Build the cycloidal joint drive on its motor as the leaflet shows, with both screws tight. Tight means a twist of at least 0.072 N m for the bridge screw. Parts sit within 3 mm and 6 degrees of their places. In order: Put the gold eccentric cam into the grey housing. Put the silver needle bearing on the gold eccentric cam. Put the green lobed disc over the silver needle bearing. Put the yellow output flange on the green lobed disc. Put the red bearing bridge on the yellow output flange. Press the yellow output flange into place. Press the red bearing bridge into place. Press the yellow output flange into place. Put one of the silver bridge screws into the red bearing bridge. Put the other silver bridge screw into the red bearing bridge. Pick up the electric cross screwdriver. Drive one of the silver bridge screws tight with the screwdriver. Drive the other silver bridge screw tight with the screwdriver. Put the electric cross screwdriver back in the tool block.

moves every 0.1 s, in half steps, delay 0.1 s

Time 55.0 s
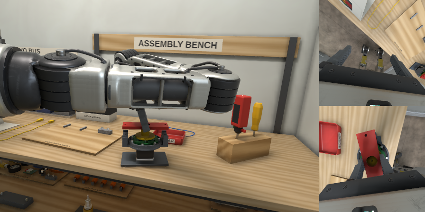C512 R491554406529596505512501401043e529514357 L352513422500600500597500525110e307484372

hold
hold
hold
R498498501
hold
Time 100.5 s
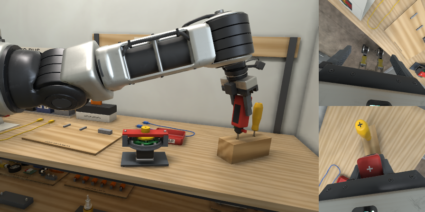C512 R573541419534593516542500409042e527491344 L352513422500600500597500525110e307483372

R501502502
hold
R500496500
R500480500
R500458500e500502500
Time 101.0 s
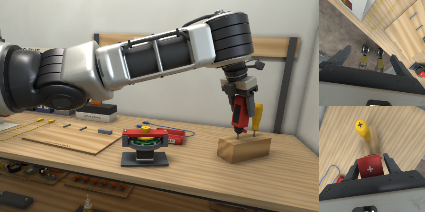C512 R573541420534593515542499409064e527491344 L353513422500600500597500525110e307483372

R498440501
R498434501
R499440498
R498452496
R495466478
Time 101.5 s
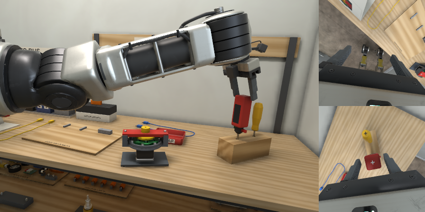C512 R573526419534593515542499409064e527490346 L353513422500600500597500525110e307483372

R489474454
R484474432
R480476420
R482482428
R488486443
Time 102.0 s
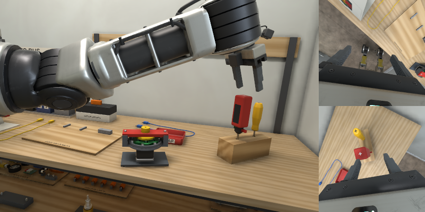C512 R569518403535592516542499409064e523484328 L353513422500600500597500525110e307483372

R493492470
R497498490
hold
R500500500
hold
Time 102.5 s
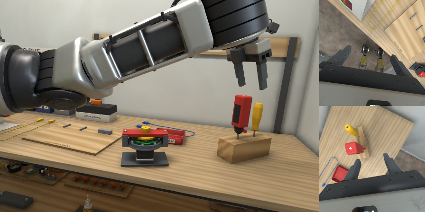C512 R567516398535593516542499409064e522484325 L353513422500600500597500525110e307483372

hold
hold
hold
hold
hold
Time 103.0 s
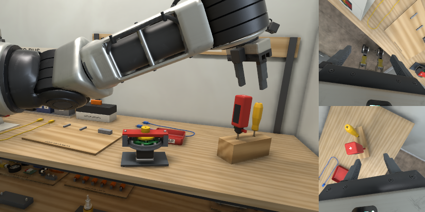C512 R567516398534593515542499409064e522484325 L353513422500600500597500525110e307483372

done
